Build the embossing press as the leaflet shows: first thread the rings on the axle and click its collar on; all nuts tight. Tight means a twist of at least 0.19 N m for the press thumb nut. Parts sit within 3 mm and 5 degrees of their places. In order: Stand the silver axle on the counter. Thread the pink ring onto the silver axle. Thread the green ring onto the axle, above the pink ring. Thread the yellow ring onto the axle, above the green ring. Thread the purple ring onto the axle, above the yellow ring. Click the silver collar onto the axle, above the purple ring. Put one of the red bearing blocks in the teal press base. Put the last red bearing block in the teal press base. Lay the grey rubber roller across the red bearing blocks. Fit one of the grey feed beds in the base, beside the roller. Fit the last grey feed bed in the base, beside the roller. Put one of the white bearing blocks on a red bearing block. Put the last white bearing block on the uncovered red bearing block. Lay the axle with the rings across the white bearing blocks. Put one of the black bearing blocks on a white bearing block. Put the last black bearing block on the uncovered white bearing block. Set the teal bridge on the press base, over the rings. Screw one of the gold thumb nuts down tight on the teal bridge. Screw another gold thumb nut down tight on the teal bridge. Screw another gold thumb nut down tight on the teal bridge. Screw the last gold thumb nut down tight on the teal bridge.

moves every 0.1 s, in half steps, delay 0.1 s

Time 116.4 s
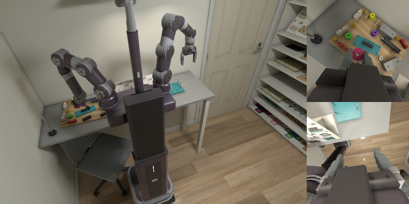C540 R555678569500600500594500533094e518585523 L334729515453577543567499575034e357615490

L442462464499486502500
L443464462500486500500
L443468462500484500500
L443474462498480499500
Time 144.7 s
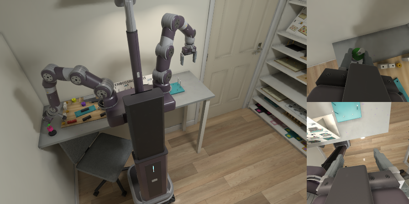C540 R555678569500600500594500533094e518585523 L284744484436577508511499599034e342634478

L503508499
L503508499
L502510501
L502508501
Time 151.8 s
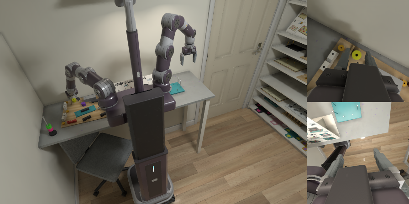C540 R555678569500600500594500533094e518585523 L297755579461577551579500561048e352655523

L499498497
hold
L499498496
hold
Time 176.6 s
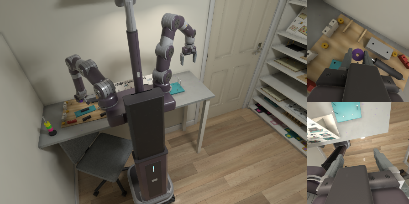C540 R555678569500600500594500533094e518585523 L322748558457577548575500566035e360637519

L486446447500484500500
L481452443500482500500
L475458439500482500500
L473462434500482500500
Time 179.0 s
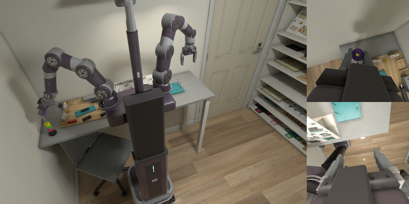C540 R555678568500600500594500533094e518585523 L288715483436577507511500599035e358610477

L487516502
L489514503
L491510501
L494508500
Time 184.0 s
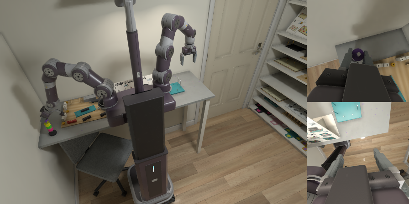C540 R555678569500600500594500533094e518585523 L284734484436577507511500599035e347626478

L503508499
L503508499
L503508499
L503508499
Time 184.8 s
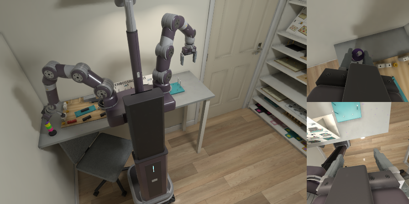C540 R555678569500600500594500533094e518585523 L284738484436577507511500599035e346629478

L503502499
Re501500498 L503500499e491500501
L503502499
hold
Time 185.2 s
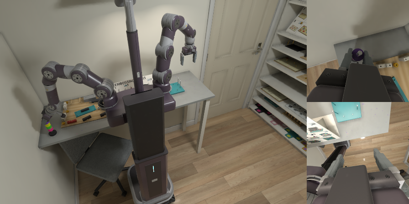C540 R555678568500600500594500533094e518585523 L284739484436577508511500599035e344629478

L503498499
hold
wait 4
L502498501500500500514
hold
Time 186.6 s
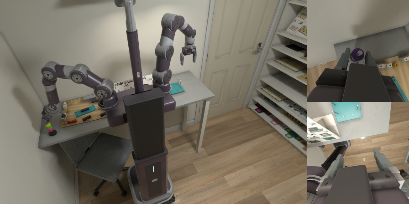C540 R555678569500600500594500533094e518585523 L284739484436577508511500599049e345629478

L527494496
L539490496
L548484495500500500492
L552480494
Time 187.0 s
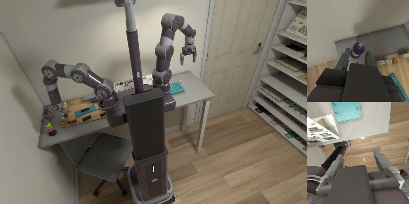C540 R555678569500600500594500533094e518585523 L291737483436577508511500599046e347626478

L555480493500500500493
L546482494
L530484497
L517490499
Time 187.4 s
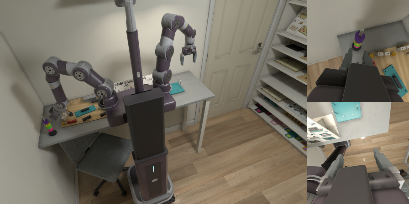C540 R555678568500600500594500533094e518585523 L302733482436576508511500599033e351620477

hold
hold
hold
hold
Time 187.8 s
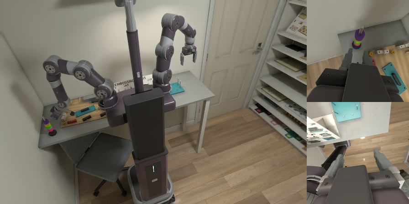C540 R555678569500600500594500533094e518585523 L303733482436577507511500599033e351620477

L502498501
L505500516501502496500
L515502551507506492500
L530504594513512485500
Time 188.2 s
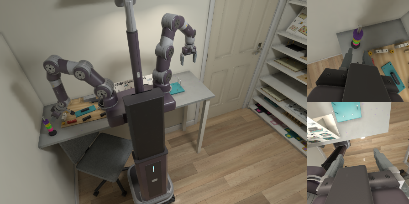C540 R555678568500600500594500533094e518585523 L304733487439578510513497599033e352620480

L552504631514518475500
Re499500502 L577504651512520468500e539484580
L602502657508522463500e554482585
L624498650500522460500e562480587
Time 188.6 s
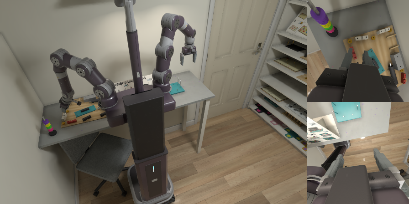C540 R555678569500600500594500533094e518586523 L320734518460588524524485596033e360616497

Re500500500 L636494626493520464500e571480580
L637490601484518472500e578482571
Re500500500 L628486573479516481500e576482558
L612486551481512487500e568484549
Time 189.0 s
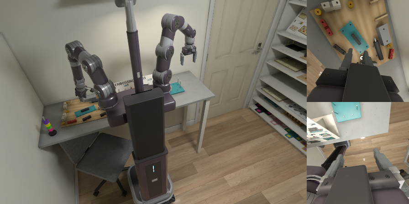C540 R555679569500600500594500533094e518586523 L348732542482597517534490594033e377612512

Re502498501 L590488533483508494500e555486539
L567490520486506498500
L539492509490504499500
L516498501
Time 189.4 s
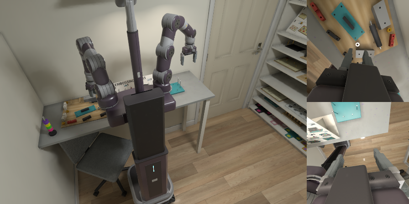C540 R556679569500600500594500533094e518586523 L363729547483598507538500593033e388610517

L505500497
hold
hold
hold
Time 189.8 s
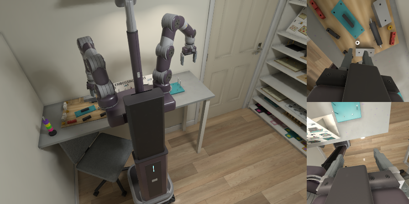C540 R555678569500600500594500533094e518586523 L363729547484599506538500593033e388610518

hold
L499500497
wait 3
R499504497 L499504496
R499516497e502516501 L499516496e500516500
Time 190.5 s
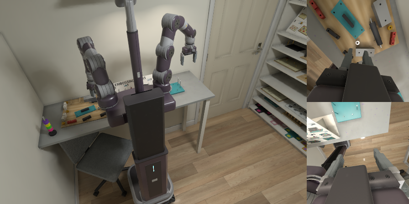C540 R555679569500600500594500533094e518586523 L363729547484599506538500593033e387610518

R501530496e500534500 L499530497e501532498
R501542496e500544500 L501542498e500544500
R499550497e503546503 L501552498e499550504
R499552497e503546505 L501554498e499552504
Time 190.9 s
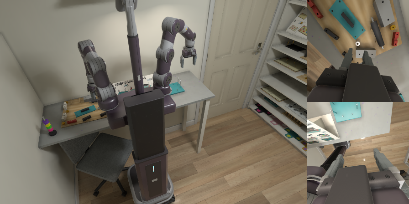C540 R556687569500600500594500533094e518594523 L363737547484599506538500593033e387619518

R499544497e500544500 L501544498e500546500
R501540498e498542499 L498538499e501540498
R501542498e500544500 L499542497e500544500
R499542497e500544500 L499544497e500544500
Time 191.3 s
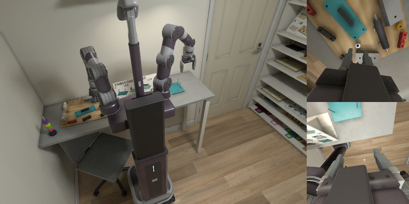C540 R555698569500600500594500533094e518604524 L363748547484599506538500593033e387630518

R499538497e498542499 L501540498e501540498
R499534497e499540497 L501534498e503536497
R501524498e496536494 L501522498e504526495
L499508497
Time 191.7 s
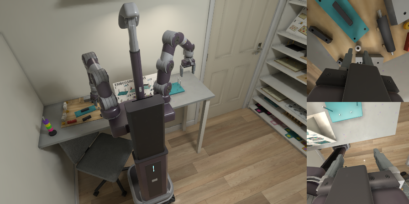C540 R555706569500600500594500533094e518613523 L363757547484599506538500593033e388638518

R499500496
L499500497
hold
hold
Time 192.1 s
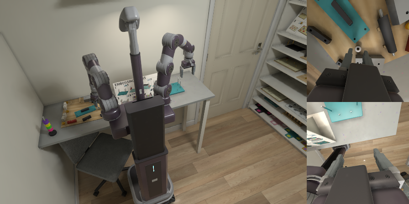C540 R555706569500600500594500533094e518613523 L363757547484599506538500593033e387638518

L501500498
L501504498
L501508498
L501510498
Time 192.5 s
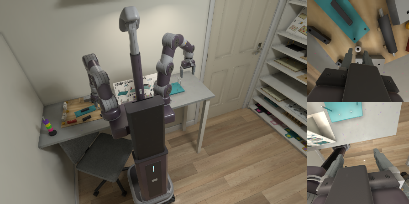C540 R555707569500600500594500533094e518613523 L363758547484599506538500593033e387639518

L501510498
L498508499
L499508497
L501510498
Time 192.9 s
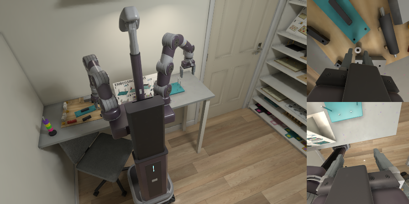C540 R555707569500600500594500533094e518613523 L363761547484599506538500593033e387640519

L501510498
L499508497
L499508497
L501508498
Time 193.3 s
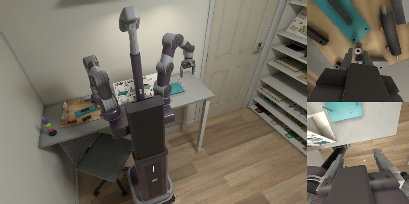C540 R555707569500600500594500533094e518613523 L363763547484599506538500593033e386642520

L500508500
L500508500502502501500
L501510498
L499508497
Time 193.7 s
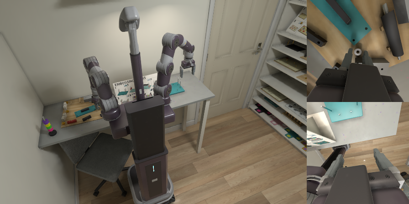C540 R555707569500600500594500533094e518613523 L363765547484598507538500592033e386645520

L498508499
L501510498
L501510498
L500508500
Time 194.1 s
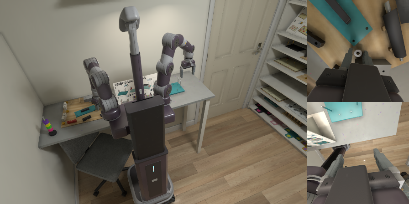C540 R555707569500600500594500533094e518613523 L363767548484598507538500592033e386647520

L501508498
hold
L499500497
hold
hold
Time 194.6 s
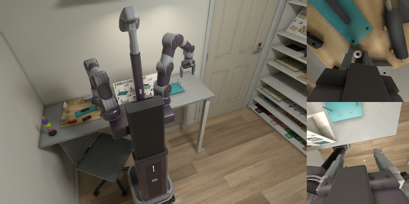C540 R555707569500600500594500533094e518613523 L363769548484598507538500592033e386648521

L501498498500500500467
hold
hold
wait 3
L499494497
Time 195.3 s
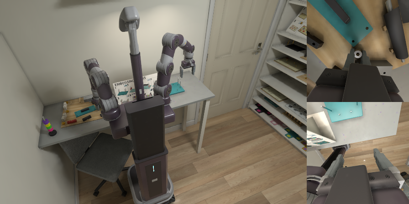C540 R555707569500600500594500533094e518613523 L363769548484598507538500592023e386648521

L499486497
L501478498
L501474498
L500468500
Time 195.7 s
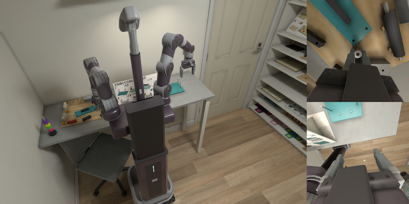C540 R555707569500600500594500533094e518613523 L363764548484598507538499592023e387644520

L499464497
L490462491
L480462483
L469454477498502499500
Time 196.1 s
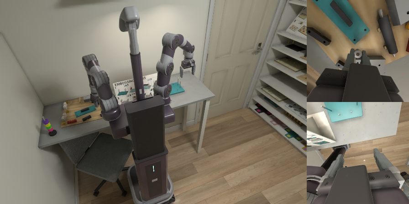C540 R555707569500600500594500533094e518613523 L361756546484598507539499592023e386637516

L462446473498504499500
L458444467
L455448462
L450454459499498502500
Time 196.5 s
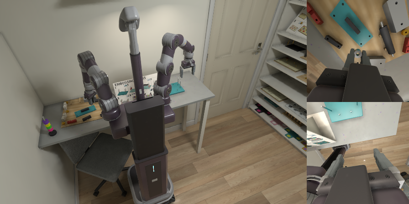C540 R555707569500600500594500533094e518613523 L352745540485599507540499592023e384629508

L445460457499494502500
L443464454497492501500
L443464454497494501500
L441464456500494500500
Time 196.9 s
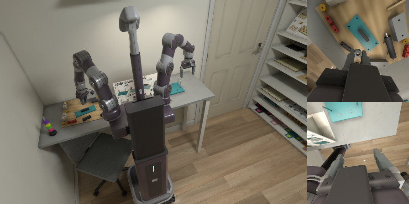C540 R555707569500600500594500533094e518613523 L340737530484598506537500593023e382625500

L441464456500492500500
L441466454497492501500
L443466454497494501500
L443466454499494502500
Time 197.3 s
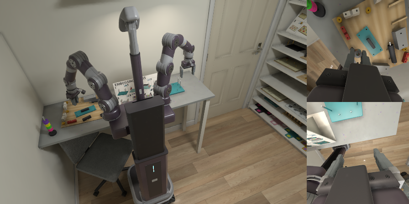C540 R555707569500600500594500533094e518613523 L328729521484599506532500595023e379623493

L443466454499492502500
L444468452497492501500
L442468452497494501500
L443470450499494502500
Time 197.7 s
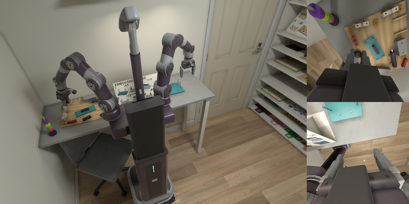C540 R555707569500600500594500533094e518613523 L316722511484599505527500596023e376623488

L445474449499492502500
L448478445500490500500
L449480443500490500500
L450484440497490501500
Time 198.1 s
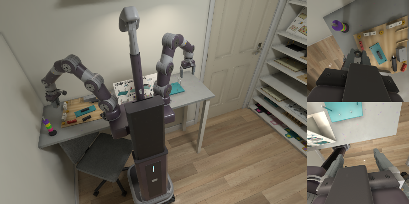C540 R555707569500600500594500533094e518613523 L304717499484599504521499598023e371624483

L450488440497490501500
L450488440499488502500
L454490441499490502500
L466492455499492502500
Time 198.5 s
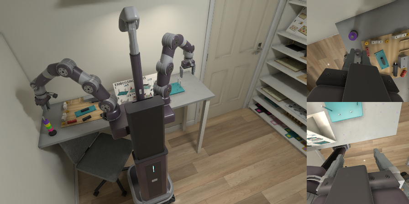C540 R555706569500600500594500533094e518613523 L293715486483599503513500599023e365628478

L478494472
L485504489
L486514498
L485518501
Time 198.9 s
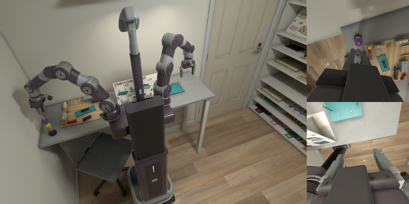C540 R555706568500600500594500533094e518613523 L289716482483598502511500599023e361631477

L485516501
L489514503
L489510501
L494508500
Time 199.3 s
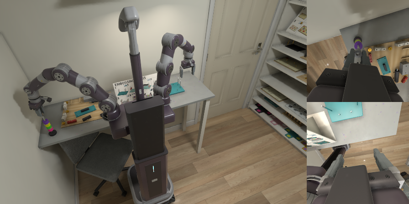C540 R555706568500600500594500533094e518613523 L285719483483598502511500599023e358634477

L496506501
hold
hold
hold
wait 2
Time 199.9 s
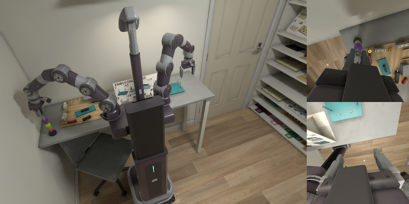C540 R555706568500600500594500533094e518613523 L285720483483598502511500599023e357635477

hold
L504498501
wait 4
L504502501
L503506503
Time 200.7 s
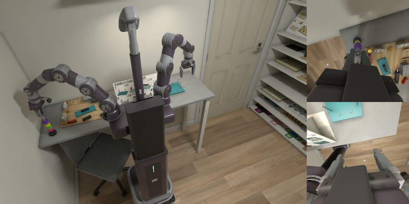C540 R555706568500600500594500533094e518613523 L285720483483598502511500599023e358634478

L502506501
L502506501
L503508499
L503506499
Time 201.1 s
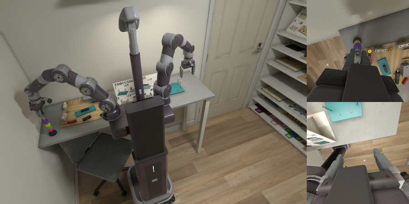C540 R555706569500600500594500533094e518613523 L285722484483598502511500599023e357635478

L501504498
L500504500
L502504501
hold
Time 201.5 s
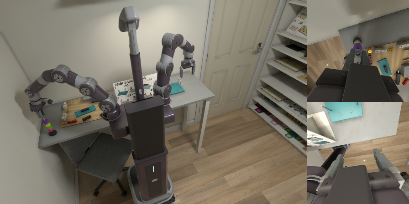C540 R555706568500600500594500533094e518613523 L285724484483598502511500599023e356636478

L503502499
L503502499
L503504499
hold
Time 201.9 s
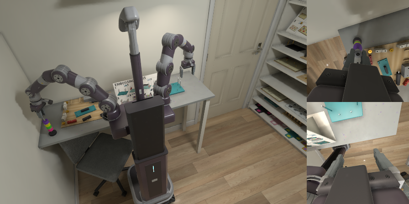C540 R555706569500600500594500533094e518613523 L285724484483598502511500599023e356636478

L503502499
L503502499
L502504501
L502504501
